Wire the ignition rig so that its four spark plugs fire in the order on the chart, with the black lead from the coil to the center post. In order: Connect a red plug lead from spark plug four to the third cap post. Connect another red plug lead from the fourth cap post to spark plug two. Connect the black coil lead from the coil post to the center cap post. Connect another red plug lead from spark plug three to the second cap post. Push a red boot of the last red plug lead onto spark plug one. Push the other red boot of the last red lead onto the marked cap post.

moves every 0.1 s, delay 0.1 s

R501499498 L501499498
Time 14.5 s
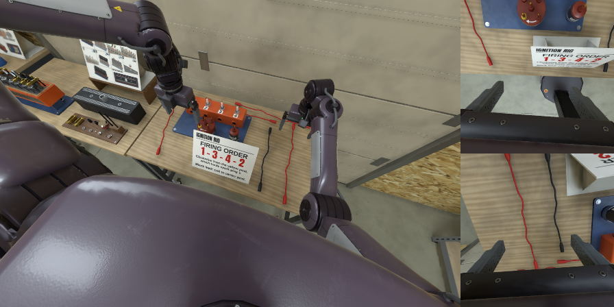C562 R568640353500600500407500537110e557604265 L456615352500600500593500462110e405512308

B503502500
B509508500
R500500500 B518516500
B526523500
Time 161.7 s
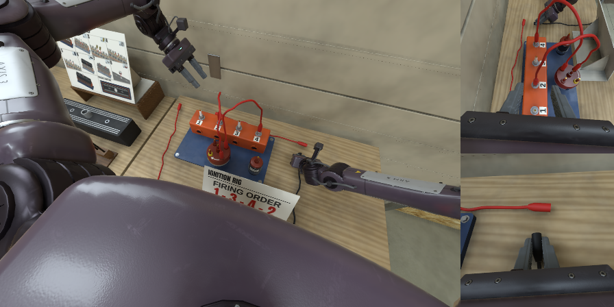C562 R582669340518571568597500475015e615564257 L473598380560576475462500407046e411532322

R501472494 L502488495500498500500
R501471495 L503486494500497500500
R502471496501500501500 L504484495500497500500
R504471494501501502500 L504483495501497500500e497494496
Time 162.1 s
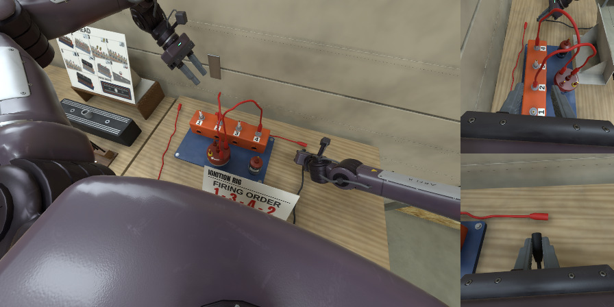C562 R582657339518571568597500475015e619559250 L474594379561576477465500406046e409531320

R508470493501501504500 L505482494500496500500
R511468492502502505500 L505481493500496500500
R512466491502502506500 L505480493500496500500e497494496
R514465489502503507500 L505481493500496500500
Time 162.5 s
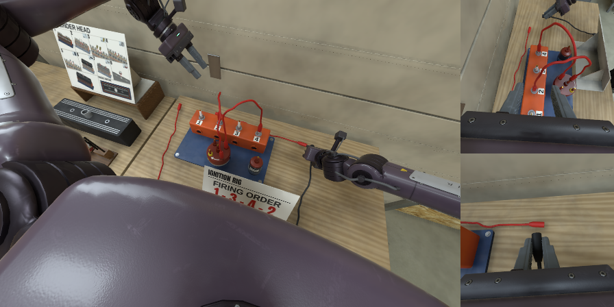C562 R585643336515570570596506473015e624553241 L476586377562576481471500404046e405529317

R515465489503503509500 L506482493500496500500
R515466490503503509500 L506483493500496500500
R515467491503503508500 L506484493500495500500
R515470491503503508500e502491472 L506485493500495500500
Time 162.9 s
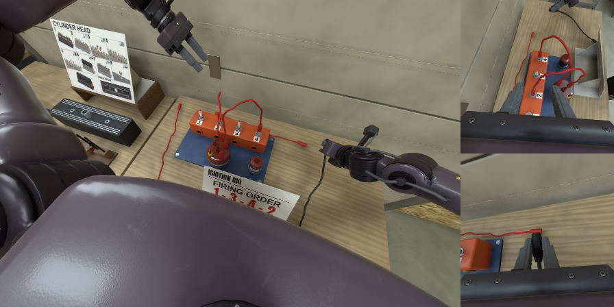C562 R592628332510569572593519469015e628548225 L478578375563576485477500403046e402528315

R513471491503503508500 L506487493500496500500
R511473491502503507500 L506490492500496500500
R508477493501503505500 L506493493500496500500
R506481495501502504500 L507495493500496500500
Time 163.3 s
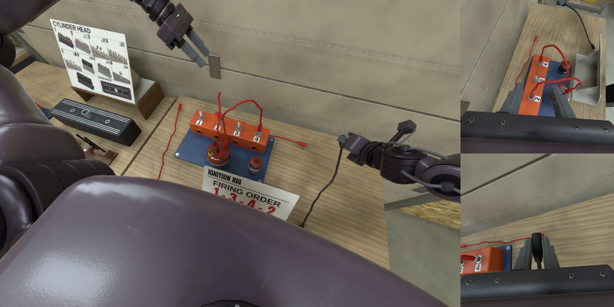C562 R598615328505567574589531466015e628546212 L481573372563577489484500401046e399529313

R503485496501501503500 L507497493500497500500
R501487496501501502500 L507499492500497500500
R500488497501502501500 L509500492500496499500
R500489497 L510499491500496499500
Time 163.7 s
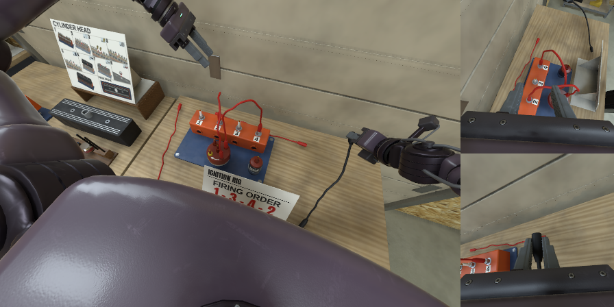C562 R599608327504566575586536464015e628545207 L484572369564577493489500401046e397530311

R500489497500501501500 L511499491500496500500
R500490496500501502500 L513499490500496500500
R500492496 L514500489500496500500
R500492496501501501500 L514499489501496500500
